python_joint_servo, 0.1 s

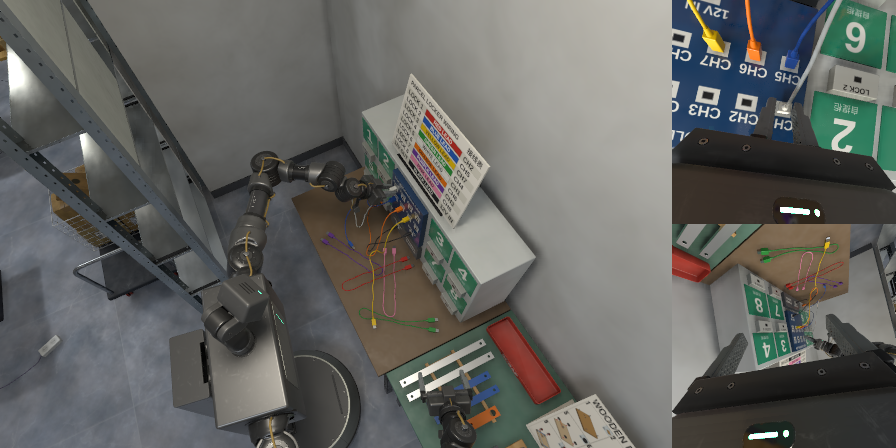R joints 79 56 -81 109 -41 16 71, 541 -171 319, 18 80 -57, -98 22 0, 110. L joints 69 74 -70 110 -45 -39 115, 613 505 319, 80 15 -59, -17 98 2, 23. Torso joints 841. Base. Camera 308 -339 1643, 5 50 -86, 96 -26 -10
right.servo_j([1.377, 0.970, -1.420, 1.901, -0.708, 0.279, 1.231])
right.gripper.move(0.110)
left.servo_j([1.212, 1.299, -1.224, 1.925, -0.789, -0.681, 2.013])
left.gripper.move(0.023)
torso.move(0.841)
base.move(0.000, 0.000, 0.000)

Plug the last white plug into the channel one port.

right.servo_j([1.377, 0.969, -1.420, 1.899, -0.708, 0.280, 1.231])
left.servo_j([1.215, 1.298, -1.224, 1.925, -0.799, -0.678, 2.017])
left.gripper.move(0.029)
